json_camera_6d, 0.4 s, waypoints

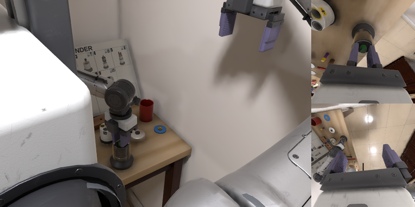R 192 -143 570, -5 83 55, 61 46 -65, 94. L -113 118 882, -5 83 55, 80 37 -48, 25. Base. Camera 692, 5 -83 -55
{"right": {"position": [0.192, -0.143, 0.570], "rotation": [0.793, -0.301, 0.530, 0.607, 0.461, -0.647], "gripper": 0.094}, "left": {"position": [-0.113, 0.118, 0.882], "rotation": [0.598, -0.415, 0.685, 0.800, 0.365, -0.477], "gripper": 0.025}, "base": [0.000, 0.000, 0.000]}

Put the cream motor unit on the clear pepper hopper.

{"right": {"position": [0.192, -0.143, 0.570], "rotation": [0.793, -0.301, 0.530, 0.607, 0.461, -0.647], "gripper": 0.094}, "left": {"position": [-0.116, 0.103, 0.876], "rotation": [0.598, -0.416, 0.685, 0.800, 0.361, -0.479], "gripper": 0.027}, "base": [0.000, 0.000, 0.000]}
